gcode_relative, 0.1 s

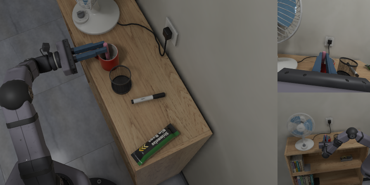R 603 44 1195, 62 -79 0, -79 -62 0, 16. Camera 80 -293 2202, 36 13 -92, 33 -94 0

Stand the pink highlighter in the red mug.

G91 G1 X0.0 Y0.0 Z-0.6 A0.0 B0.0 C0.0 S35.5
